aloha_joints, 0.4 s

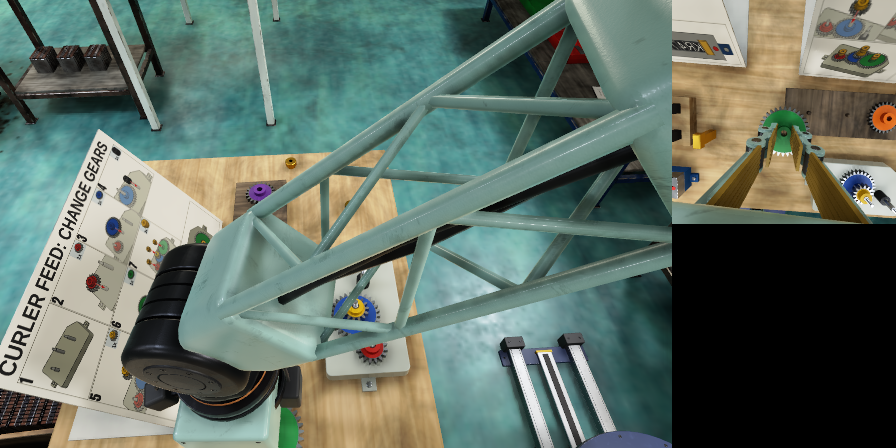R joints 10 48 87 0 45 -7, 899 -152 99, 0 0 -100, -6 -100 0, 26. Torso joints 155. Base. Camera 808 -12 719, -3 -62 -78, -100 6 -1
[0.173, 0.837, 1.510, 0.001, 0.790, -0.117, 0.15, 0.155, 0.000, 0.000, 0.000]

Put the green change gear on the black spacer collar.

[0.200, 0.789, 1.516, 0.001, 0.835, -0.144, 0.10, 0.155, 0.000, 0.000, 0.000]
